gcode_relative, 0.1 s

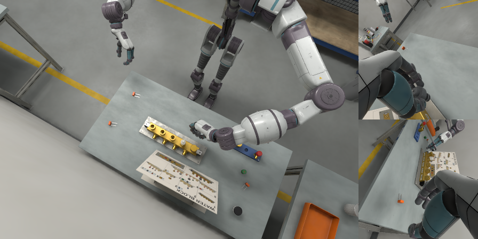R 523 -398 203, 49 -9 -87, 18 98 -1, 48, tips 22 24 153, 30 92 155, 6 92 154. L 640 224 128, 19 -7 -98, 22 98 -3, 24, tips 21 -37 153, 34 -82 154, 9 -81 154. Camera 925 260 1219, -26 -15 -95, -56 83 2

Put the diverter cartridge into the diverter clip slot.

T1 G91 G1 X0.1 Y-0.1 Z0.0
T2 G91 G1 X14.0 Y-17.5 Z4.3 A-0.4 B-0.2 C-0.7 S9.3
